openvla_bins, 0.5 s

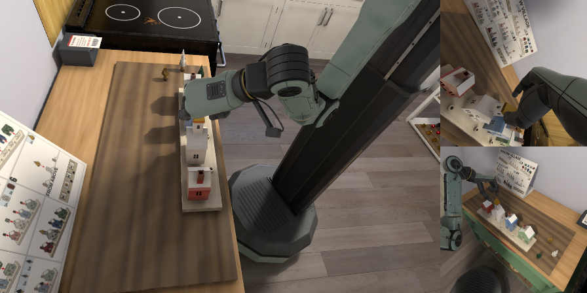R -49 -75 636, -20 13 97, -98 5 -21, 26, tips 19 25 148, 19 88 150, 8 52 89, -13 49 79. Base. Camera 695, 15 -61 -78

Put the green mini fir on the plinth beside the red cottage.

133 131 106 139 116 120 58 128 128 128 128 128 128 128 128 128 128 128 128 128 128 128
